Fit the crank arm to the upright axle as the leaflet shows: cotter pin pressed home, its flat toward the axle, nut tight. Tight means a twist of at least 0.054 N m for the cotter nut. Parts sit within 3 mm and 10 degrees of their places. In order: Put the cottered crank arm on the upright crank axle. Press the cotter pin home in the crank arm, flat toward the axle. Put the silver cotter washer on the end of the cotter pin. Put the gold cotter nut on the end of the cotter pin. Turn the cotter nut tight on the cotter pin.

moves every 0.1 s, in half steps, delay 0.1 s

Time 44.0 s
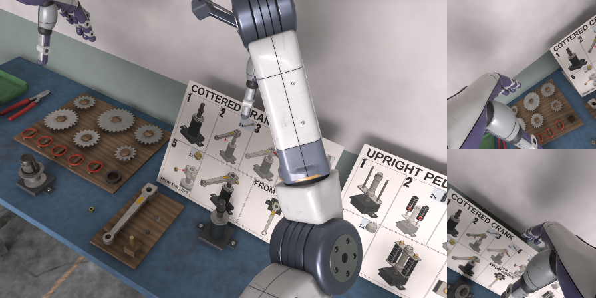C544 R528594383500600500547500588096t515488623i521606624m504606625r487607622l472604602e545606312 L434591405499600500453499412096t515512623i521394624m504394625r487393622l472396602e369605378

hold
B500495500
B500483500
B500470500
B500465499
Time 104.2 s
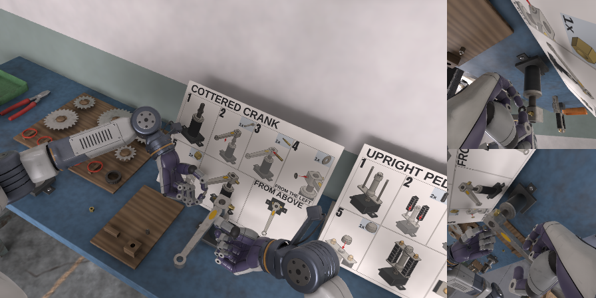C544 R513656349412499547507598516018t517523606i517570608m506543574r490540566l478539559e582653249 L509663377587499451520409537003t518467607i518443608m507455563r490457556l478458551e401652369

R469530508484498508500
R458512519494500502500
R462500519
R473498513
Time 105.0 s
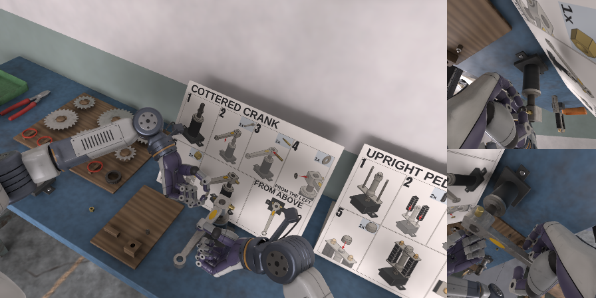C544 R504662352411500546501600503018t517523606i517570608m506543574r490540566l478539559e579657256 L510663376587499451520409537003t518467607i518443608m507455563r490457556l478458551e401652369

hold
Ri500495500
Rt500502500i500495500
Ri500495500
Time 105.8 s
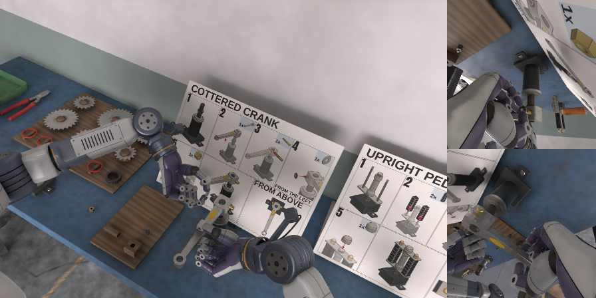C544 R503662352411500546501600503006t517530607i518560608m506543574r490540566l478539559e579657256 L510663376587499451520409537003t518467607i518443608m507455563r490457556l478458551e401652369

Rt500504500
Rt500503500
Rt500503500
hold
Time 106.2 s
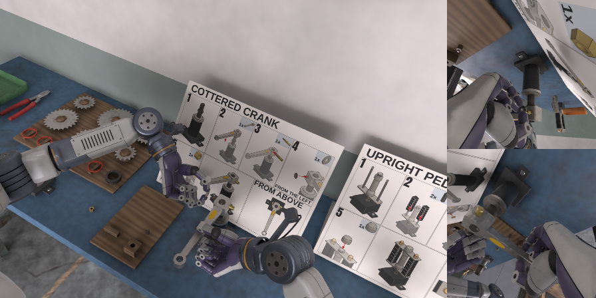C544 R503662352411500546501600503002t517535607i518561608m506543574r490540566l478539559e579657256 L510663376587499451520409537003t518467607i518443608m507455563r490457556l478458551e401652369

Rt500500499i500497499 Lt501494496i501505498
Rt501502498i501495498m500500498r500500498l500500498
Rt501504497i501493497m500500497r500500497l501500497
Ri501495497m500500497r500500497
Rt500505497i500494497m500500497r500500497l501501498
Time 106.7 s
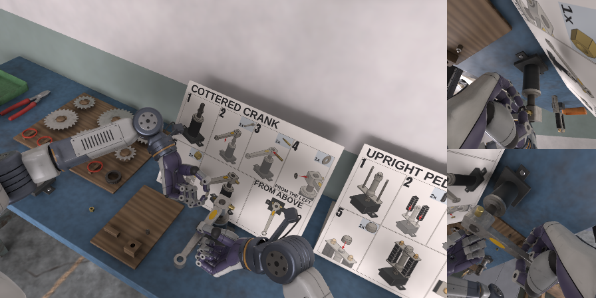C544 R503662352411500546501600503001t518536606i519560608m507544572r490540564l479539557e579657256 L510663376587499451520409537002t518466606i518442608m507455563r490457556l478458551e401652369

Rm500500497r500500497l500500498
Ri501494498m500500497r500500497l500500498
Rm500500497r500500497l500500498
L502500499501500502500
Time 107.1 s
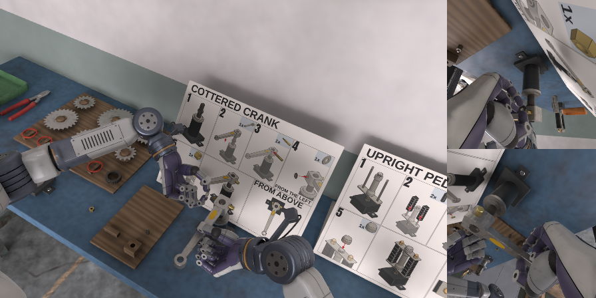C544 R503663352411500546501600503001t518536606i518559608m507544568r490540561l479540555e579657256 L510663376587499451520409537002t518466606i518442608m507455563r490457556l478458551e401652369

Rm500500497r500501497l500501498 L505500496503498503500
L509500494
L509500494501500502500
Ri501494497m500501498r500501499l500501499 L507500497
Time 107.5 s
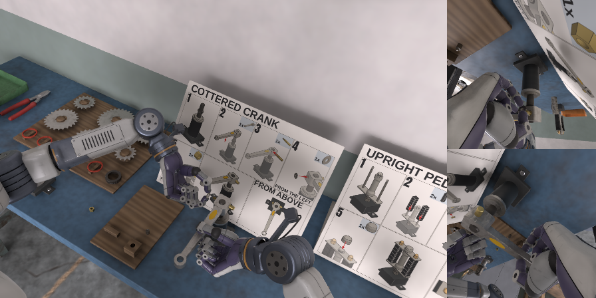C544 R503663352411500546502600503001t518536606i518559608m507544565r490541558l479541552e579657256 L511663376588501452521409536002t518466606i518442608m507455563r490457556l478458551e402652370

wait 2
Rr499501499
hold
L501500497
L503500497
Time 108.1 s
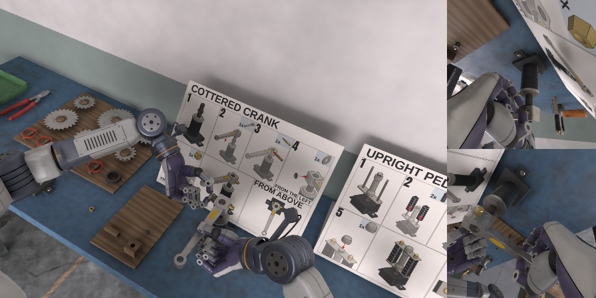C544 R503662352411500546501600503001t518536606i518559608m507545563r490542556l478542551e579657256 L512663375587501451521409536002t518466606i518442608m507455563r490457556l478458551e403652370

L503498497501500502500
L503498497
hold
L501500497
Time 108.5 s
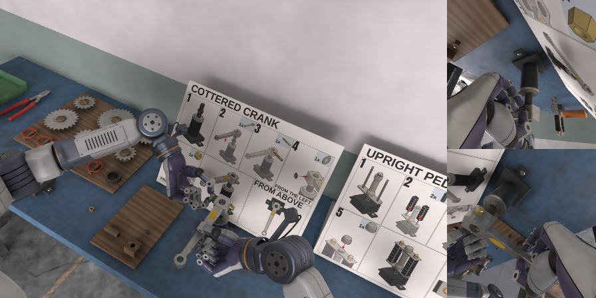C544 R503662352411500546501600503001t518536606i518559608m507545563r490542556l478542551e579657256 L513663375587502451522409536002t518466606i518442608m507455563r490457556l478458551e403651370

hold
L502502499
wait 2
L500500500
L503498501
hold
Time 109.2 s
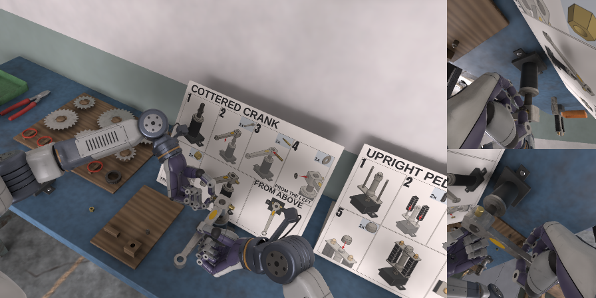C544 R503663352411500546501600503001t518536606i518559608m507545563r490542556l478542551e579657256 L513663374587502451522409536002t518466606i518442608m507455563r490457556l478458551e404651370

L502498499
Lt500495497i501507496
L499500498
Rt500504498r500501499 L500500496
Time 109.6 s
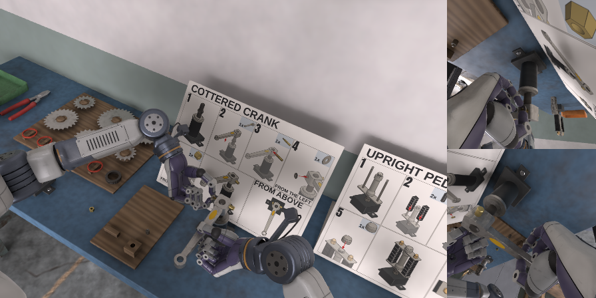C544 R503662352411500546501600503001t518536606i518559608m507545563r490542556l478542551e579657256 L513663374587502451522409536002t518466606i518442608m507455563r490457556l478458551e404651370

L501502497
hold
hold
L503500497
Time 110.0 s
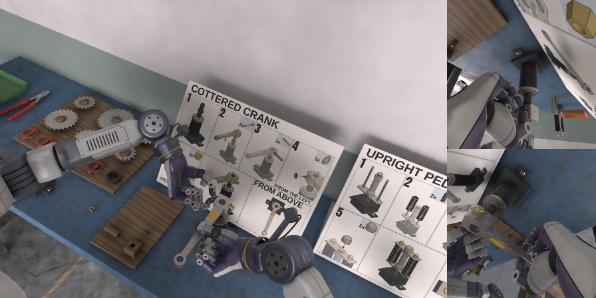C544 R503663352411500546501600503001t517536606i518559608m507545563r490543556l478542551e579657256 L514663374587502451522409536002t518466606i518442608m507455563r490457556l478458551e404651370

hold
hold
L498500501
L494500502
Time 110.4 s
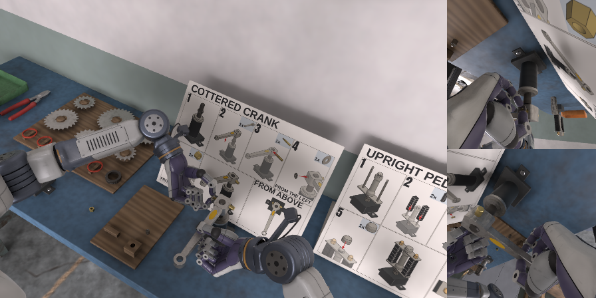C544 R503663352411500546501600503001t517536606i518559608m507545563r490543556l478542551e579657256 L514663374587502451522409536002t518466606i518442608m507455563r490457556l478458551e404651370

L493500505
L493500505
hold
hold
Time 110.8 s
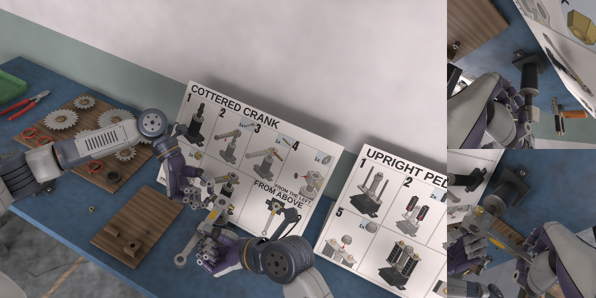C544 R503663352411500546501600503001t517536606i518559608m507545563r490543556l478542551e579657256 L512663375587502451522409536002t518466606i518442608m507455563r490457556l478458551e403651370

L500498500
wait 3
L502500499
L504500499
L503498497
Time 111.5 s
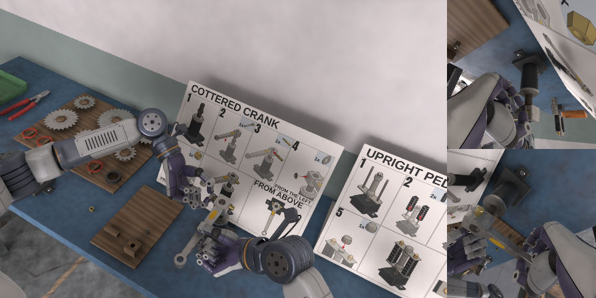C544 R503663352411500546501600503001t517536606i518559608m507545563r490543556l478542551e579657256 L513663375587502451522409536002t518466606i518442608m507455563r490457556l478458551e403651370

L502500495
hold
L500502500
L501500502
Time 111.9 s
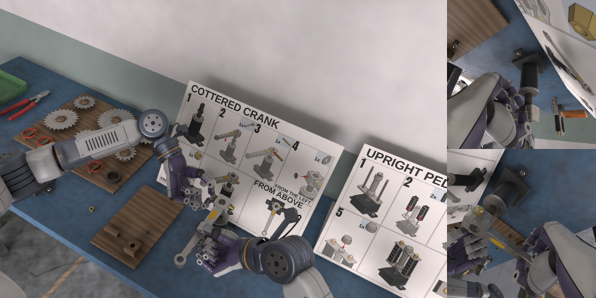C544 R503663352411500546501600503001t517536606i518559608m507545563r490543556l478542551e579657256 L513663374587502451522409536002t518466606i518442608m507455563r490457556l478458551e404652370

Rt500504499i501493496 L503500501
L503498501
L502496499
hold
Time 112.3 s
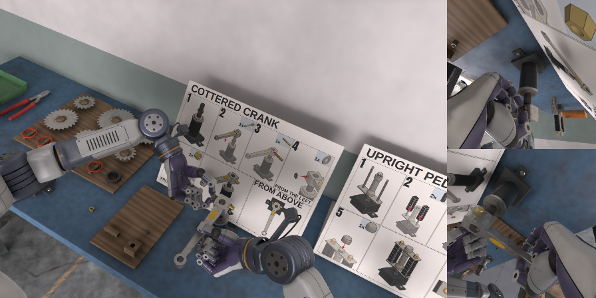C544 R503663352411500546501600503001t517536606i518559608m507545563r490543556l478542551e579657256 L513663375587502451522409536002t518466606i518442608m507455563r490457556l478458551e404651370

L499498496
L499502496
hold
L502502499
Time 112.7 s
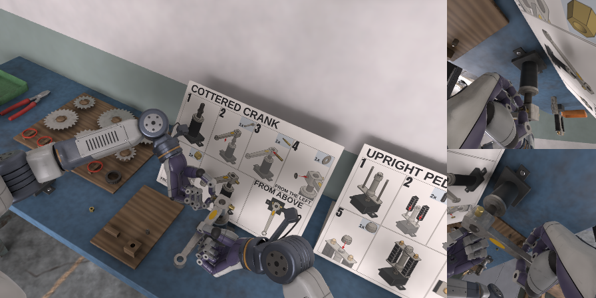C544 R503663352411500546501600503001t517536606i518559608m507545563r490543556l478542551e579657256 L513663374587502451522409536002t518466606i518442608m507455563r490457556l478458551e404651370

L503502501
L503502501
L503500501
L503496501
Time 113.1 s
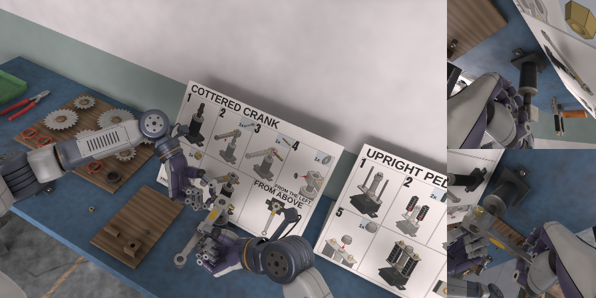C544 R503663352411500546501600503001t517536606i518559608m507545563r490543556l478542551e579657256 L514663374587502451522409536002t518466606i518442608m507455563r490457556l478458551e404652370

L502496499
hold
L501498497
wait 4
Lt500496498
hold
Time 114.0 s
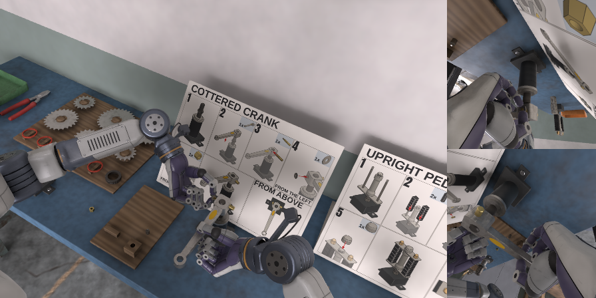C544 R503663352411500546501600503001t517536606i518559608m507545563r490543556l478542551e579657256 L514663374587502451522409536002t518466606i518442608m507455563r490457556l478458551e405651370

L501498497
hold
hold
L503498497500502500500
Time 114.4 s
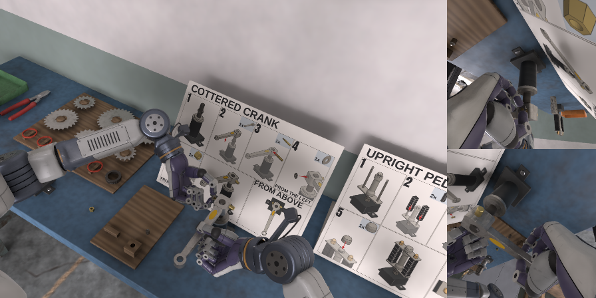C544 R503663352411500546501600503001t517536606i518559608m507545563r490543556l478542551e579657256 L514663374587502451522409536002t518466606i518442608m507455563r490457556l478458551e405651370

L505498496
L507498495
L508498493
L508498493
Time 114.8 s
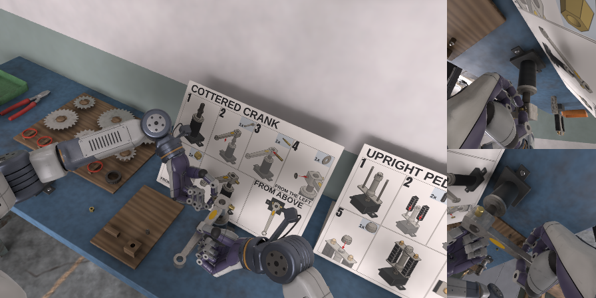C544 R503663352411500546501600503001t517536606i518559608m507545563r490543556l478542551e579657256 L515663374587502451522410536002t518466606i518442608m507455563r490457556l478458551e405651370

L508498493t499497498i501506497
Lt500499499i501502499
Lt500501500i500499500
Lt500504501i500497500
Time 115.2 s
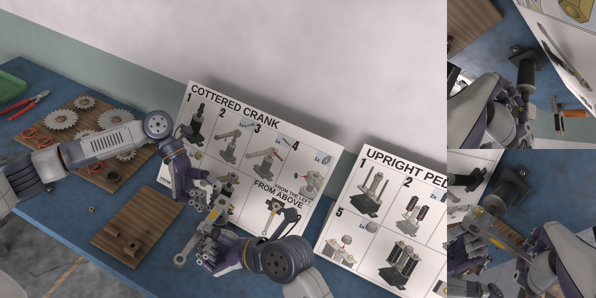C544 R503663352411500546501600503001t517536606i518559608m507545563r490543556l478542551e579657256 L516663373587502451522410536002t518466606i519442608m507455563r490457556l478458551e406651370

Lt500506502i499495500
Lt499507501i498491500m500501505r500502503l500500503
Lt499507501i498491500m500500506r500503504l500501503
Lt499506500i499496500m500500507r500501505l501502506
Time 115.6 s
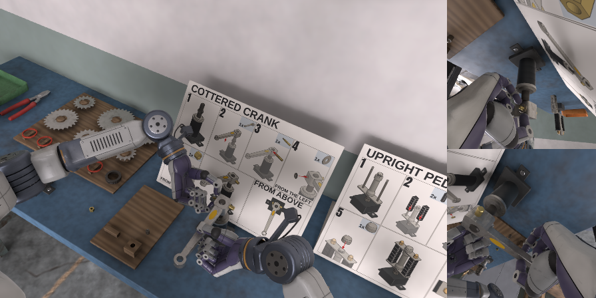C544 R503663352411500546501600503001t517536606i518559608m507545563r490543556l478542551e579657256 L516662373587502451522409536012t518472607i517435608m507456566r490458558l478459553e406651370

Lm500500506r500501503
Lt500498499i500501500m500501505r500500502l500500503
Lr500500502l500500502
Li500501500r500500502
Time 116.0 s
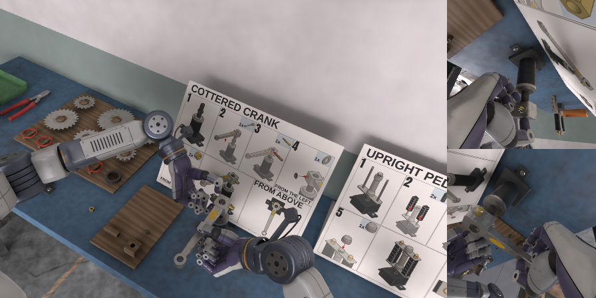C544 R503663352411500546501600503001t517536606i518559608m507545563r490543556l478542551e579657256 L516662373587502451522409536016t517475607i517433608m507457573r490459562l478460558e406651370

Lt500498500r500500502
Lr500500502l500500501
Lr500500502
hold
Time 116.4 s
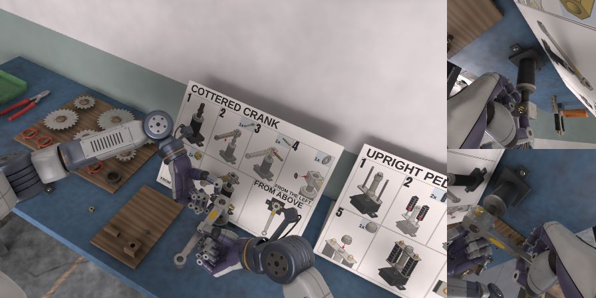C544 R503663352411500546501600503001t517536606i518559608m507545563r490543556l478542551e579657256 L516662373587502451522409536013t517473606i517433607m507457574r490459565l478460559e406651370

hold
L500500500
Li500501501
hold
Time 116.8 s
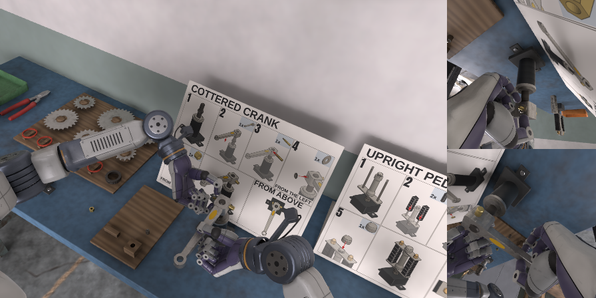C544 R503663352411500546501600503001t517536606i518559608m507545563r490543556l478542551e579657256 L516662373587502451522409536012t517472606i517433608m507457574r490460566l478460559e406651370

L500500500
hold
Li500500499
hold
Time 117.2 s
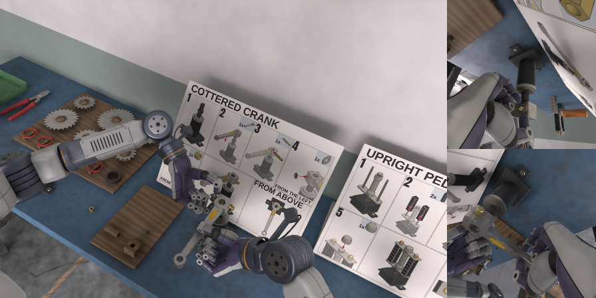C544 R503663352411500546501600503001t517535606i518559608m507545563r490543556l478542551e579657256 L516663373587502451522409536012t517472606i517434608m507457574r490460566l478460559e406651370

Ri501494497 L500500500
Rt500502499i500497498 L483500511
Rt500499500i500501500 L457498528t500501500i500499500
Rt500497500i500503500 L436490534501500497500
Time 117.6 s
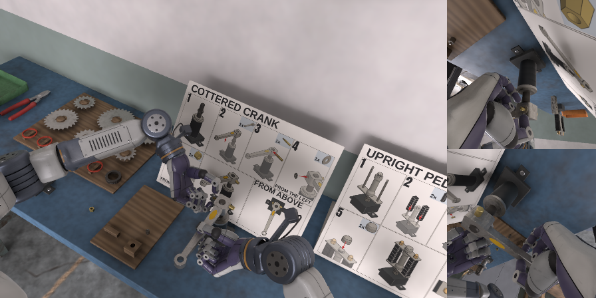C544 R504663352411500546501600503002t517535606i518559608m507545563r490543556l478542551e579657256 L514662374587502451522409536012t517472606i517434607m507457574r490460566l478460559e405651370

Rt500498501i500500499 L423480535
R521496487501498497500t500498500i500501500 L418466532504500499500
R548490470502496495500t500496501i499503500 L414456532504500499500e431472499
R545474467507488491500i499504500 L413450530503498497500
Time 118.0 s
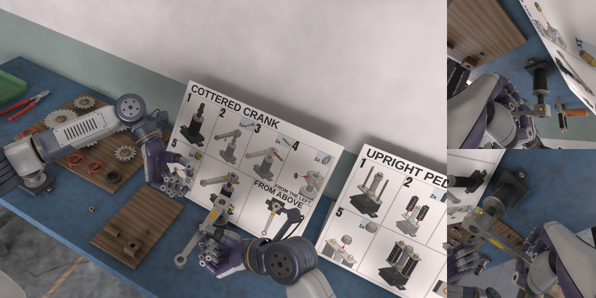C544 R506662350411501545503600504006t517533607i518562608m507545563r490543556l478542551e579657255 L497657382587502451521409535013t517473606i517433607m507457574r490460566l478460559e394649370

R518456476512480482500t500498500m500500501r500500501 L413448530503498497500
R497444486516474476500t500499499i500501500m500499505r500499502l500498504 L412452533503500497500
R492440490516474476500m500500506r500498506l500499503 L413454535503500497500
R491438488516474476500t500499500m500500506r500499504l501498506 L414454534503500497500
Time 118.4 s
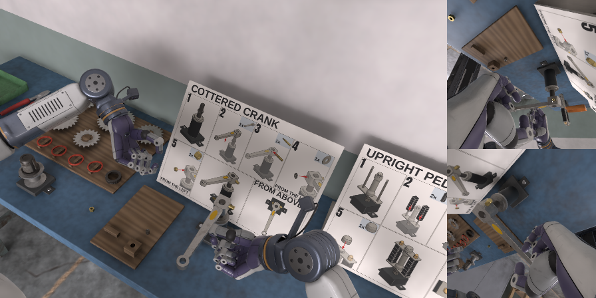C544 R510653345406509532515598514010t517530606i517565608m507544566r490542558l478540553e583651253 L478647389588501452519407533013t517473606i517433607m507457574r490460566l478460559e381643369

R490438485516474476500m500500506r500497504l501499504 L417452530503498497500
R490438485516474476500m500499505r500498504l501499504 L416452531503498497500
R490440487516474476500 L416456531
R489442489516474476500 L436468523501500497500
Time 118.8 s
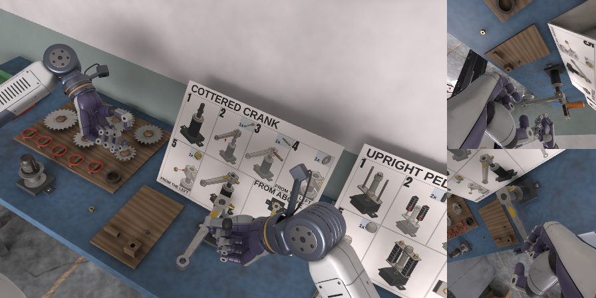C544 R508640341404523517527592530010t517529607i518565608m507543573r490539564l479539558e584644260 L461637395589500454516406531013t517473606i517433607m507457574r490460566l478460559e371638366

R489448489516474476500r500501501l500500501 L472486511
R483460494516474476500r500501501
R477474501516474476500r500501501
R466492511515474477500
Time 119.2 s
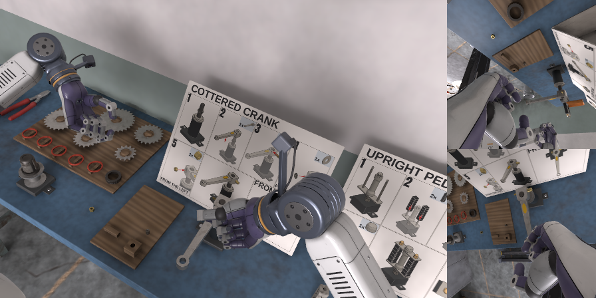C544 R505631339408539502535581546010t517529607i518565608m507543574r490540565l479539560e583636268 L455634397589499454515406530013t517473606i517433607m507457574r490460566l478460559e368636365

R459508521515474477500
R450524531516474476500
R444538537518474476500
R441544541516476476500
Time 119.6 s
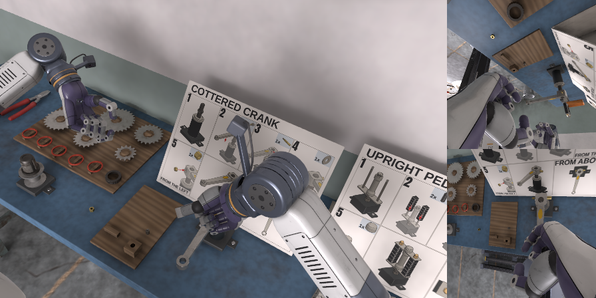C544 R496634343417555490538568562010t517529607i518565608m507543574r490540566l479539560e578633280 L455634398589499454515406530013t517473606i517433607m507457574r490460566l478460559e368636366

R439544541516476476500
R440544539516476476500e460494552
R441546536516474476500e460494550
R441548536519474477500e455498550
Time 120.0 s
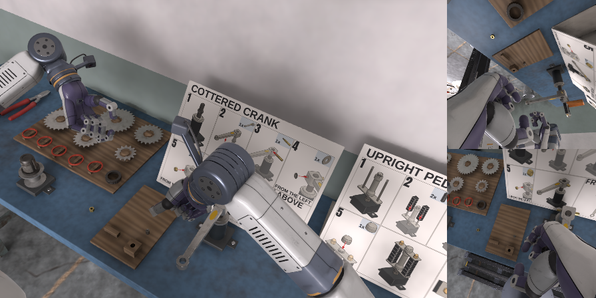C544 R484644352431570483535554577010t517529607i518565608m507543574r490540566l479539560e570632293 L455634398589499454515406530013t517473606i517433607m507457574r490460566l478460559e368636365

R439548537519476477500e451500550 Le498496501
R438544539516476476500
R437546538516476476500
R437548538516476476500
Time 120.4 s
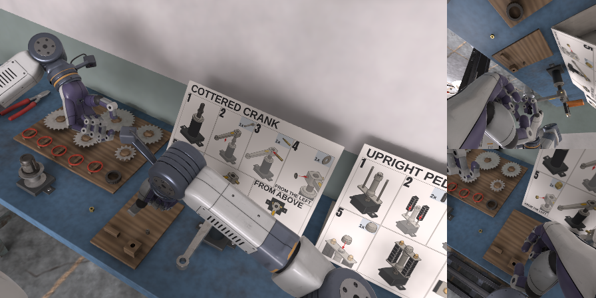C544 R471655360447583481527538588010t517529607i518565608m507543574r490540566l479539560e559632304 L455634398589499454515406530013t517473606i517433607m507457574r490460566l478460559e367635366

R438550539519476477500
R438550539519476477500
R440548539516476476500
R437546538516474476500e436480534
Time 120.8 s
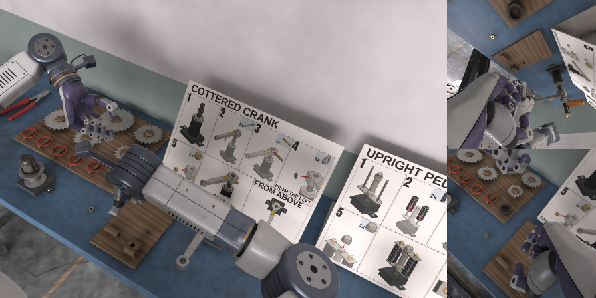C544 R459666368466593484515522596010t517529607i518565608m507543574r490540566l479539560e546632312 L455634398589499454515406530013t517473606i517433607m507457574r490460566l478460559e367635366

R437546536517474478500e435478530
R437548536519474477500e429488528
R437550536518476476500
R439552537516476476500
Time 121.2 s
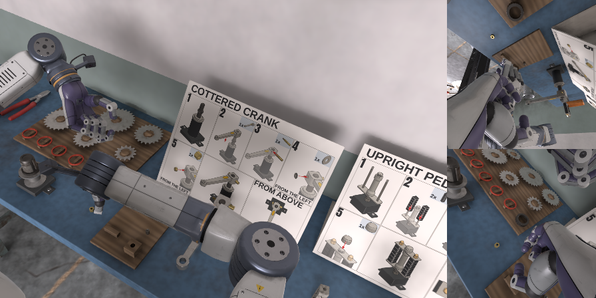C544 R446676376486599491499509600010t517529607i518565608m507543574r490540566l479539560e531629319 L455634397589499454515406530013t517473606i517433607m507457574r490460566l478460559e367635365

R442552534517476478500e426530510
R459562522512484487500e445558498
R480574510507494495500e470570488
R497558503e489554489
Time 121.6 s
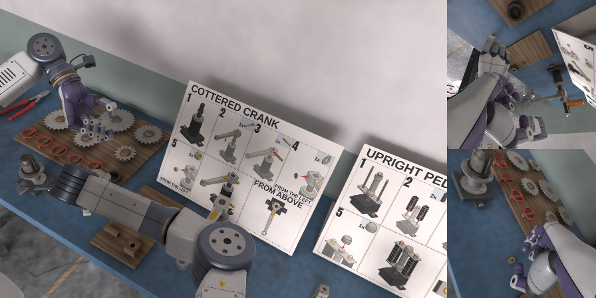C544 R436688383500600499485501599010t517529607i518565608m507543574r490540566l479539560e516635322 L455634398589499454515406530013t517473606i517433607m507457574r490460566l478460559e367635365

R501526502e498526494
R500504500
R500500500500500500500
hold
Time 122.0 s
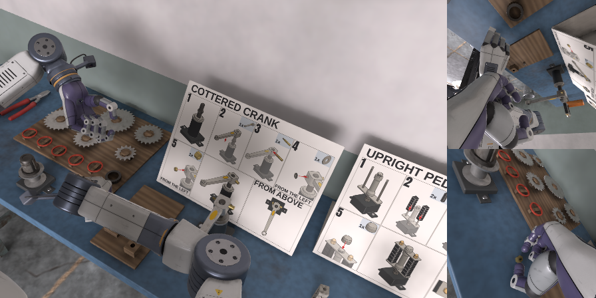C544 R436694383500600500485500599010t517529607i518565608m507543574r490540566l479539560e515641320 L455634398589499454515406530013t517473606i517433607m507457574r490460566l478460559e367635365

hold
R502504499500496500500
R502510499500492500500
R502514499498492501500
